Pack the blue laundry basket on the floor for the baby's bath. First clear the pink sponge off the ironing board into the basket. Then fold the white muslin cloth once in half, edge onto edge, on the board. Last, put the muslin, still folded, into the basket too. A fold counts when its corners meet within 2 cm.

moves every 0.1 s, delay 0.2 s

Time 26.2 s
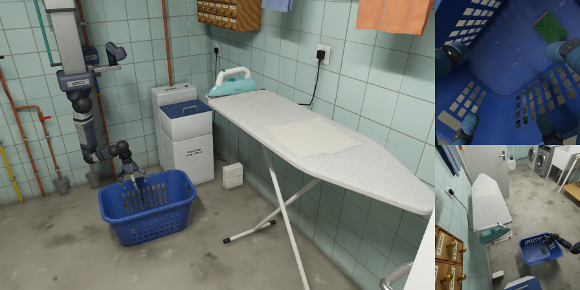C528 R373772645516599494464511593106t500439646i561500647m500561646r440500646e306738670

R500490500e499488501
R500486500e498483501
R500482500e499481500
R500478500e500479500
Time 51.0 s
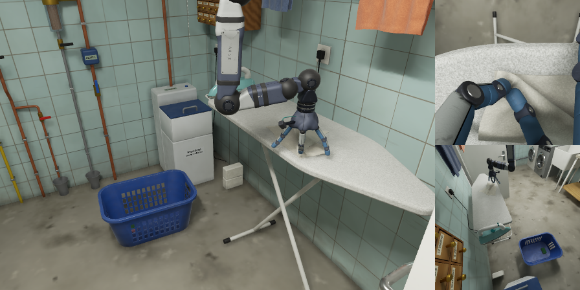C528 R574639502500600500531500595000t500494648i597500643m500509648r410500645e509592502

hold
R499501500
hold
hold
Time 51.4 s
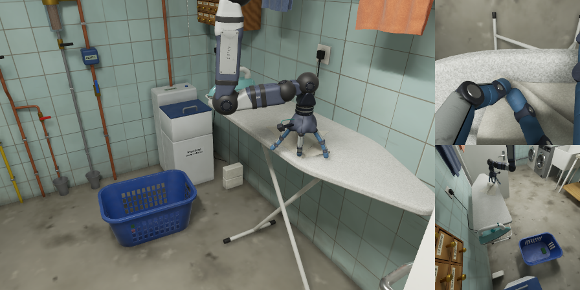C528 R573641502500600500531500595000t500494648i597500643m500509648r410500645e508592502

Rt500509495
R500499500t500503497m500493496r493500497
Rt500492499i510500493m500505498r486500492
R500499500t500485499i517500488m500513499r482500489
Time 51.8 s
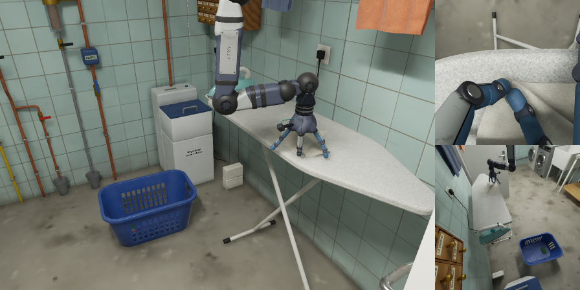C528 R573641502500600500531500595000t500493647i597500643m500509647r409500644e507592502

R500499500t500485500m500515500r486500491
R500498500t500491500m500511501r489500493
R500498500500500499500i507500494r492500494
R500497500i504500496
